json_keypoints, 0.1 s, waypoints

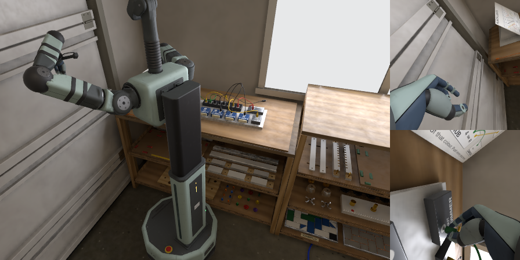R 326 -555 79, -55 -24 -80, 43 -90 -2, 0, tips 6 31 104, 13 49 106, 6 38 53, -8 36 47. L 435 246 502, 0 0 -100, -93 36 0, 11, tips 13 -23 105, 13 -56 105, 5 -36 62, -8 -34 55. Base. Camera -792 719 996, 53 -61 -58, -77 -64 -3
{"right": {"points": [391.3, -525.8, 175.5, 321.4, -545.8, 79.5, 330.0, -563.9, 79.2], "thumb": [6.3, 31.3, 104.2], "index": [13.1, 49.2, 106.0], "middle": [5.7, 37.5, 53.0], "ring": [-8.3, 36.3, 47.2]}, "left": {"points": [434.6, 246.1, 621.5, 420.5, 251.2, 501.5, 449.2, 240.1, 501.6], "thumb": [13.2, -23.0, 104.8], "index": [12.8, -56.4, 105.3], "middle": [5.2, -36.3, 61.9], "ring": [-8.4, -33.6, 55.3]}, "base": [0.0, 0.0, 0.000]}

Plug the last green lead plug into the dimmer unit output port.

{"right": {"points": [390.7, -525.3, 172.4, 319.5, -544.4, 77.2, 328.0, -562.5, 76.6], "thumb": [10.3, 52.9, 95.8], "index": [17.6, 24.7, 95.0], "middle": [5.7, 37.5, 52.8], "ring": [-8.3, 36.4, 47.4]}, "left": {"points": [435.6, 246.0, 621.5, 421.2, 250.7, 501.5, 449.0, 239.6, 501.5], "thumb": [13.5, -22.5, 104.2], "index": [12.7, -56.4, 105.3], "middle": [5.1, -36.3, 61.5], "ring": [-8.4, -34.0, 54.7]}, "base": [0.0, 0.0, 0.001]}
